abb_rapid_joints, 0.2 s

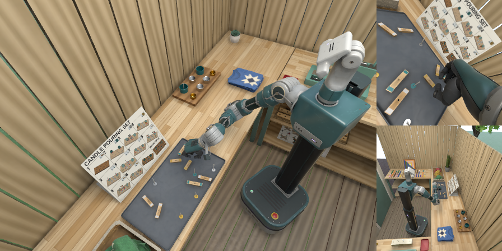R joints 14 36 -12 118 8 -103 61, 494 -299 115, 0 1 -100, 71 -70 -1, 4, tips 17 33 106, 18 61 108, 6 43 74, -10 41 66, -21 39 59. Torso joints 696. Base. Camera 809 226 1187, -31 -53 -79, -82 58 -6
MoveAbsJ [14.5,36.3,-12.4,117.8,7.8,-103.1,60.8], vmax, fine, tool0;
g_MoveTo 4.3;
Set_thumb [17.5,33.0,106.3];
Set_index [18.1,61.4,108.0];
Set_middle [6.4,43.3,74.2];
Set_ring [-9.7,40.8,65.6];
Set_little [-21.3,39.1,59.5];
Set_torso [696.3];
Set_base [0.0,0.0,0.0];

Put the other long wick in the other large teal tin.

MoveAbsJ [18.3,32.9,-17.5,115.2,4.8,-104.0,62.5], vmax, fine, tool0;
g_MoveTo 4.5;
Set_thumb [18.0,32.4,106.2];
Set_middle [6.4,43.3,74.3];
Set_little [-21.0,39.1,59.6];
Set_base [0.3,-0.1,0.0];
